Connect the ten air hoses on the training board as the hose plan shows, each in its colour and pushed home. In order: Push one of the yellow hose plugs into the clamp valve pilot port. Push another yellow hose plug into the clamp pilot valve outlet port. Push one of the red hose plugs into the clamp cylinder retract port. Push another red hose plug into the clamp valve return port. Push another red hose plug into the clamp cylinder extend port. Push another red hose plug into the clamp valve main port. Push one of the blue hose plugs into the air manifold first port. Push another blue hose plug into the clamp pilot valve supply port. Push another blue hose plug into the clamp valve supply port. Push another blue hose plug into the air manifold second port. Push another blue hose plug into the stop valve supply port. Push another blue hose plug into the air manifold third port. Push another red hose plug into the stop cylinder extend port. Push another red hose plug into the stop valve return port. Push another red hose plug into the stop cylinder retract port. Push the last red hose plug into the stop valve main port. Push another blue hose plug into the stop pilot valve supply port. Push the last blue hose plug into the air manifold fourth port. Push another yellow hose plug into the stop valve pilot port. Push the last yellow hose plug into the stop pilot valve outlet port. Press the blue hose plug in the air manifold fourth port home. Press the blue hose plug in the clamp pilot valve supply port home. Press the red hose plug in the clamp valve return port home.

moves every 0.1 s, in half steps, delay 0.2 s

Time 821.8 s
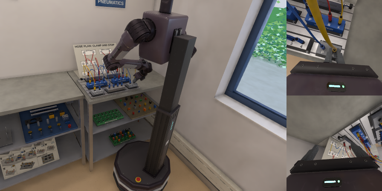C531 R509646664442582502495499400110e609599618 L503677605458581540568499573012e462608525

L500518494
L500520494
L500500500500500500500
L500500497499500499500
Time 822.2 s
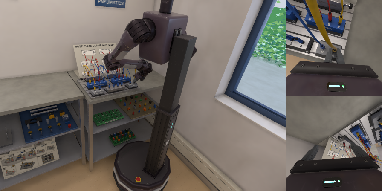C531 R509646663442582502495499400110e609599618 L503677605457581541568499573012e463607525

hold
hold
hold
hold
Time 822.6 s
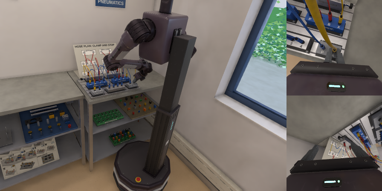C531 R509646664442582502495499400110e609599618 L503677605457581540568500573012e463608525

L502498493499500499500
hold
L503496494
hold
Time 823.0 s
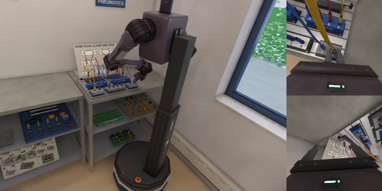C531 R509646664442582502495499400110e609599618 L503677605458581540568499573012e463608524

hold
hold
L503494497
hold
hold
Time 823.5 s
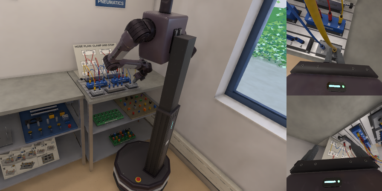C531 R509646664442582502495499400110e609599618 L503677605458581540568499573012e463608524

L503492497
L503490497
L503490497500500500500
hold
hold
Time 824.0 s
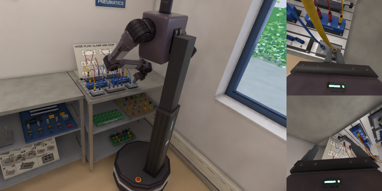C531 R509646664442582502495499400110e609599618 L503677605458582539568500573012e463608524

L503494497
L503498497
hold
hold
hold
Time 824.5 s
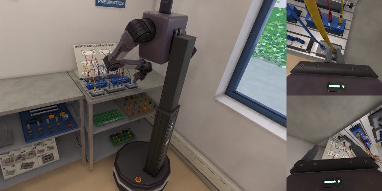C531 R509646663442582502495499400110e609599618 L503677605458582539568500573012e463608524

L502502496
L502506496
hold
hold
hold
